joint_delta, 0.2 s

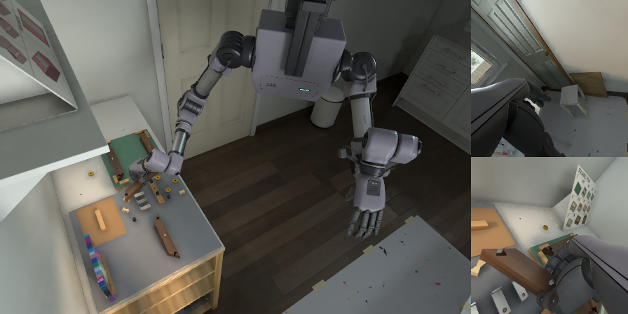R joints -12 29 93 -7 -97 115, 286 -554 97, 0 -3 -100, -39 -92 3, 26, tips 15 25 124, 22 66 125, 5 66 125, -12 42 56, -28 40 51. L joints 35 16 118 -162 115 -172, 520 209 436, 0 0 -100, -100 0 0, 96, tips 15 12 123, 26 -105 124, 5 -106 125, -16 -106 122, -40 -102 103. Torso joints 709. Base. Camera 1019 -109 1142, -68 -4 -73, -14 99 8

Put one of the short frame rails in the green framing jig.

R453557515595460618485t505537484i499481493m500481491r500499500l500500500 L500499501499500499500 B500500500
